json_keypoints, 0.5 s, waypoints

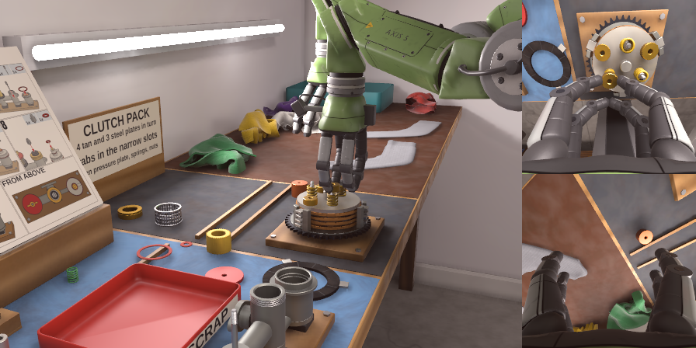R 415 -336 141, 0 0 -100, 63 78 0, 126, tips 18 -74 147, 18 74 146, -18 74 146, -18 -74 147. L 344 -25 110, 0 0 -100, -20 -98 0, 18, tips 19 17 146, 18 -16 146, -18 -6 143, -18 6 143. Base. Camera 247 833 391, 25 -92 -29, -96 -26 -1
{"right": {"points": [415.3, -336.1, 261.4, 369.5, -392.9, 141.4, 461.4, -279.2, 141.5], "thumb": [18.0, -74.5, 146.9], "index": [18.4, 74.2, 146.3], "middle": [-18.4, 73.8, 146.4], "ring": [-18.4, -74.0, 146.7]}, "left": {"points": [343.6, -25.3, 229.6, 340.0, -43.5, 109.5, 347.8, -6.5, 109.6], "thumb": [18.6, 17.4, 146.3], "index": [18.4, -16.4, 146.3], "middle": [-18.4, -5.9, 143.1], "ring": [-18.4, 6.2, 143.1]}, "base": [0.0, 0.0, 0.000]}

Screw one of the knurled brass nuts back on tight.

{"right": {"points": [415.1, -335.7, 261.4, 370.2, -393.3, 141.4, 460.9, -278.7, 141.5], "thumb": [18.0, -74.4, 146.9], "index": [18.4, 74.1, 146.4], "middle": [-18.4, 73.1, 147.0], "ring": [-18.4, -73.8, 146.9]}, "left": {"points": [351.9, -13.9, 226.9, 342.3, -19.8, 106.9, 362.1, -7.5, 106.9], "thumb": [18.5, 6.6, 142.2], "index": [18.4, 0.3, 140.0], "middle": [-18.4, -0.4, 140.6], "ring": [-18.4, 0.6, 140.6]}, "base": [-0.4, -0.1, 0.000]}
